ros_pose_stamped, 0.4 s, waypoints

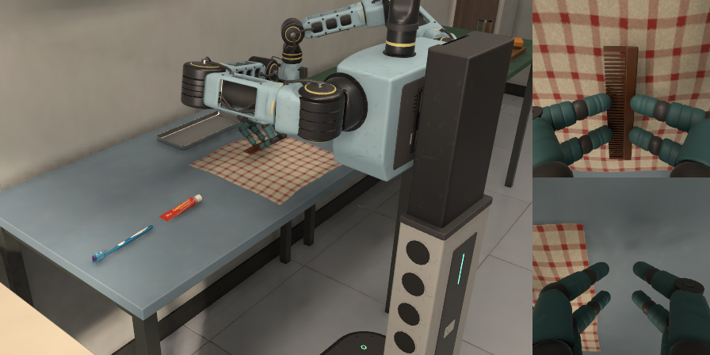R 525 -193 83, -1 0 -100, 7 -100 0, 24, tips 19 -20 131, 19 20 131, -19 20 131, -19 -20 131. L 443 16 33, 0 0 -100, 100 6 0, 16, tips 19 15 108, 19 -17 109, -19 -17 109, -19 16 108. Base. Camera -588 1058 715, 62 -63 -47, -72 -70 0
right_pose: {position: {x: 0.5255, y: -0.1929, z: 0.0826}, orientation: {x: 0.999, y: 0.034, z: -0.004, w: 0.001}}
right_gripper: {position: 0.0240}
right_thumb: {thumb_x: 0.0186, thumb_y: -0.0202, thumb_z: 0.1309}
right_index: {index_x: 0.0186, index_y: 0.0201, index_z: 0.1313}
right_middle: {middle_x: -0.0186, middle_y: 0.0201, middle_z: 0.1314}
right_ring: {ring_x: -0.0186, ring_y: -0.0204, ring_z: 0.1313}
left_pose: {position: {x: 0.4433, y: 0.0160, z: 0.0327}, orientation: {x: -0.686, y: -0.728, z: 0.000, w: 0.003}}
left_gripper: {position: 0.0159}
left_thumb: {thumb_x: 0.0186, thumb_y: 0.0155, thumb_z: 0.1078}
left_index: {index_x: 0.0186, index_y: -0.0166, index_z: 0.1091}
left_middle: {middle_x: -0.0186, middle_y: -0.0166, middle_z: 0.1090}
left_ring: {ring_x: -0.0186, ring_y: 0.0155, ring_z: 0.1075}
base: {forward: 0.0000, left: 0.0000, turn_left: 0.000}

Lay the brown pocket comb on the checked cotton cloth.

right_pose: {position: {x: 0.5255, y: -0.1927, z: 0.0826}, orientation: {x: 0.999, y: 0.034, z: -0.004, w: 0.002}}
right_gripper: {position: 0.0238}
right_thumb: {thumb_x: 0.0186, thumb_y: -0.0196, thumb_z: 0.1310}
right_index: {index_x: 0.0186, index_y: 0.0202, index_z: 0.1318}
right_middle: {middle_x: -0.0186, middle_y: 0.0202, middle_z: 0.1318}
right_ring: {ring_x: -0.0186, ring_y: -0.0205, ring_z: 0.1314}
left_pose: {position: {x: 0.4448, y: 0.0179, z: 0.0237}, orientation: {x: -0.686, y: -0.728, z: 0.000, w: 0.003}}
left_gripper: {position: 0.0011}
left_thumb: {thumb_x: 0.0186, thumb_y: 0.0131, thumb_z: 0.1065}
left_index: {index_x: 0.0186, index_y: -0.0117, index_z: 0.1062}
left_middle: {middle_x: -0.0186, middle_y: -0.0117, middle_z: 0.1061}
left_ring: {ring_x: -0.0186, ring_y: 0.0121, ring_z: 0.1062}
base: {forward: -0.0001, left: 0.0000, turn_left: 0.000}
